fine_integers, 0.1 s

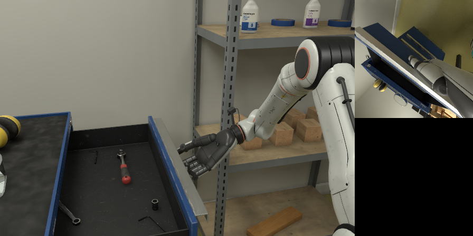R 607 -279 142, 66 68 31, 26 19 -95, 0, tips 92 135 113, 33 114 149, 7 120 158, -19 111 150, -45 97 129. Camera 148 454 606, 47 -78 -40, -86 -52 0
60684,-27891,14250,-12038,4530,-7131,0,9178,13544,11302,3258,11419,14918,738,11951,15758,-1945,11122,15027,-4526,9747,12915

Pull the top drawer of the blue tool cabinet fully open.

60150,-28459,14126,-12122,4555,-7111,0,9164,13563,11371,3227,11335,14863,742,11950,15758,-1960,11093,15002,-4521,9748,12896
